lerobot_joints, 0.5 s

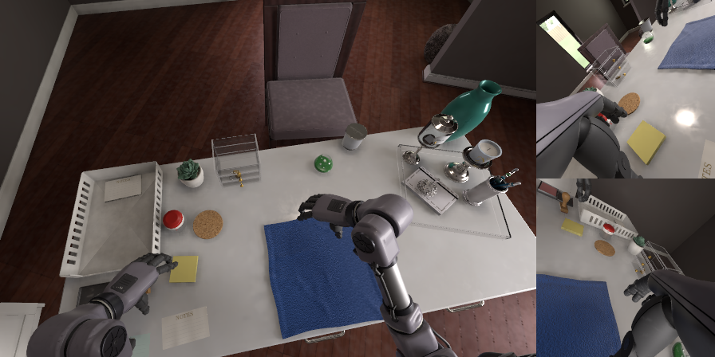R joints -11 11 139 30 -93 -23, 359 -227 887, 0 0 -100, 78 63 0, 96, tips 15 -12 123, 26 105 124, 5 106 125, -16 106 122, -40 102 103. L joints -11 9 140 30 -94 -24, 355 223 887, 0 0 -100, -76 65 0, 96, tips 15 12 123, 26 -105 124, 5 -106 125, -16 -106 122, -40 -102 103. Torso joints 450. Base. Head -20 62. Camera 220 -21 1544, 44 -16 -88, -34 -94 0
{"right_j1.pos": -11.1, "right_j2.pos": 10.8, "right_j3.pos": 138.9, "right_j4.pos": 30.2, "right_j5.pos": -93.4, "right_j6.pos": -22.5, "right_grip.pos": 100, "right_thumb_x.pos": 14.6, "right_thumb_y.pos": -11.9, "right_thumb_z.pos": 123.0, "right_index_x.pos": 25.9, "right_index_y.pos": 105.5, "right_index_z.pos": 124.3, "right_middle_x.pos": 5.0, "right_middle_y.pos": 106.2, "right_middle_z.pos": 125.2, "right_ring_x.pos": -16.1, "right_ring_y.pos": 106.0, "right_ring_z.pos": 121.8, "right_little_x.pos": -39.7, "right_little_y.pos": 101.9, "right_little_z.pos": 103.2, "left_j1.pos": -11.4, "left_j2.pos": 9.3, "left_j3.pos": 139.6, "left_j4.pos": 29.8, "left_j5.pos": -94.3, "left_j6.pos": -24.4, "left_grip.pos": 100, "left_thumb_x.pos": 15.0, "left_thumb_y.pos": 12.0, "left_thumb_z.pos": 123.1, "left_index_x.pos": 25.9, "left_index_y.pos": -105.5, "left_index_z.pos": 124.4, "left_middle_x.pos": 5.0, "left_middle_y.pos": -106.3, "left_middle_z.pos": 125.3, "left_ring_x.pos": -16.1, "left_ring_y.pos": -106.3, "left_ring_z.pos": 121.7, "left_little_x.pos": -39.7, "left_little_y.pos": -102.1, "left_little_z.pos": 103.2, "t1.pos": 449.9, "forward.pos": 0.0, "left.pos": 0.0, "turn_left.pos": 0.0, "pan.pos": -19.9, "tilt.pos": 62.1}

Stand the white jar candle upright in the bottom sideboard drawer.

{"right_j1.pos": -7.2, "right_j2.pos": 29.1, "right_j3.pos": 129.7, "right_j4.pos": 35.9, "right_j5.pos": -80.4, "right_j6.pos": -4.7, "right_grip.pos": 100, "right_thumb_x.pos": 14.8, "right_thumb_y.pos": -11.6, "right_thumb_z.pos": 123.3, "right_index_x.pos": 25.5, "right_index_y.pos": 105.5, "right_index_z.pos": 124.3, "right_middle_x.pos": 5.0, "right_middle_y.pos": 106.5, "right_middle_z.pos": 125.2, "right_ring_x.pos": -16.2, "right_ring_y.pos": 105.4, "right_ring_z.pos": 121.8, "right_little_x.pos": -39.3, "right_little_y.pos": 102.3, "right_little_z.pos": 103.6, "left_j1.pos": -11.4, "left_j2.pos": 9.5, "left_j3.pos": 139.6, "left_j4.pos": 29.9, "left_j5.pos": -94.3, "left_j6.pos": -24.3, "left_grip.pos": 100, "left_thumb_x.pos": 15.0, "left_thumb_y.pos": 12.0, "left_thumb_z.pos": 123.1, "left_index_x.pos": 25.9, "left_index_y.pos": -105.4, "left_index_z.pos": 124.4, "left_middle_x.pos": 5.0, "left_middle_y.pos": -106.2, "left_middle_z.pos": 125.3, "left_ring_x.pos": -16.1, "left_ring_y.pos": -106.3, "left_ring_z.pos": 121.7, "left_little_x.pos": -39.7, "left_little_y.pos": -102.0, "left_little_z.pos": 103.2, "t1.pos": 449.9, "forward.pos": 0.0, "left.pos": 0.1, "turn_left.pos": 0.0, "pan.pos": -20.1, "tilt.pos": 62.0}
